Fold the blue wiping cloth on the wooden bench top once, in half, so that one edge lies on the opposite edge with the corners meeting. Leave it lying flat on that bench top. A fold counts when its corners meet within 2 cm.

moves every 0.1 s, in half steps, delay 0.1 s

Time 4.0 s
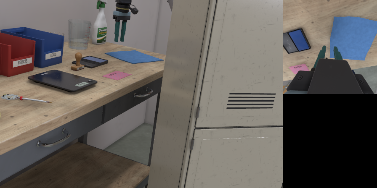C518 R479600739500600499572501570026e520508664

hold
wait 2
R503498499
hold
R501496498
hold
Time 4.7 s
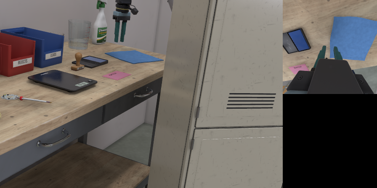C518 R478601739500600499572501570026e520508664

hold
R502504501
R501524503
R501546504
R501562504e477518511
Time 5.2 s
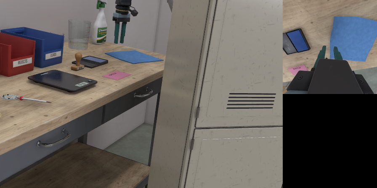C518 R478604739500600500572501570026e519509665

R502566505
R501562503
R503550503
R500538500
R500526500
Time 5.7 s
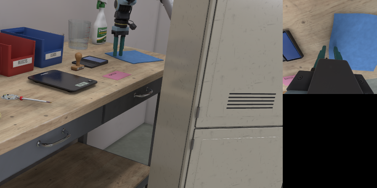C518 R479620740500600499572501570026e514513669

R500512500
hold
hold
R501504498500500500474
hold
hold
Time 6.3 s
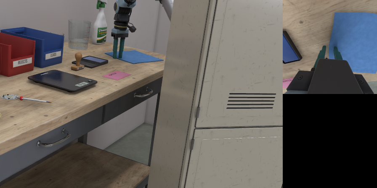C518 R479622740500600500572500569023e513514669

R499504497
hold
hold
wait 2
R504486501
R510468508
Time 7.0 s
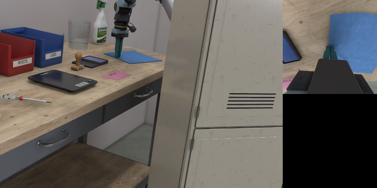C518 R479622740500600500572500570003e513514669

R526462524
R538470537
R551482548
R558490552
R561496555
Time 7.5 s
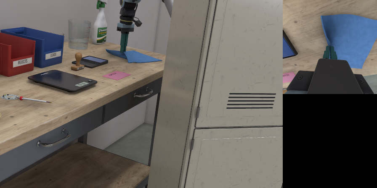C518 R486615747500600500572501570003e517513672

R560498557
R560502557
R559502555
R559504555
R559506555503500499500
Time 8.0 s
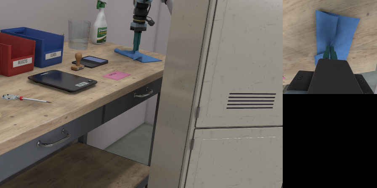C518 R502615763500600499572501570003e522517682

R556508552
R548510544
R539510535
R526508524
R512504513
